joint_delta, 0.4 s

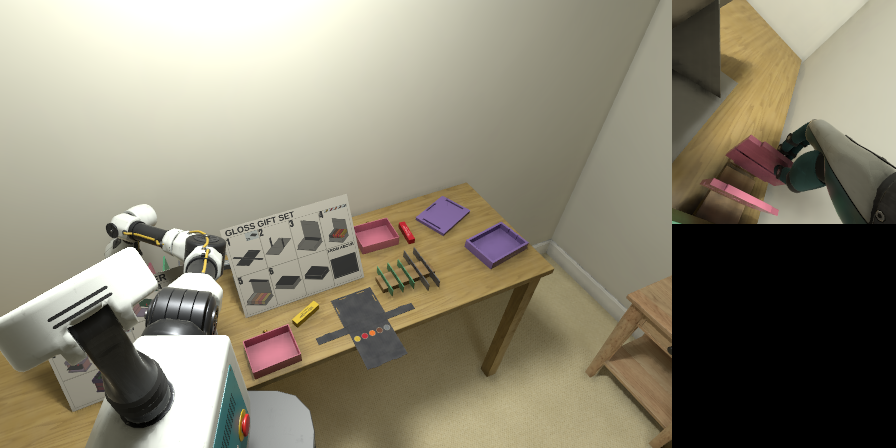R joints 11 60 62 78 -56 -48, 410 -653 929, 0 -13 -99, 96 26 -3, 3, tips 15 38 124, 24 56 126, 6 56 125, -11 43 56, -22 42 51. Torso joints 451. Base. Camera -267 245 1981, 2 -72 -69, -100 -1 -2

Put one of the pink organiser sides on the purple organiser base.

R660434502215300780497t501516494i498490496m500492496r500500500l500500500 B500500500
